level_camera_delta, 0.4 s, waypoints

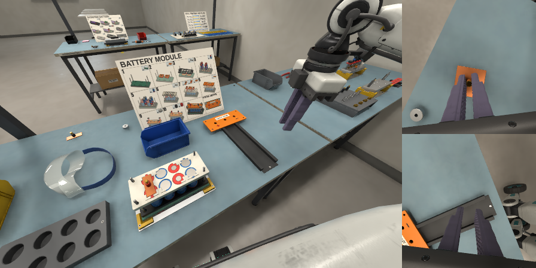R 269 276 321, 1 100 0, -8 0 -100, 22. L -737 408 204, -18 98 9, 45 0 90, 11. Base. Camera 426, 0 71 70, 100 0 0

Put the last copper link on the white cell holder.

R500500500 L520439499500501500489 B500500500
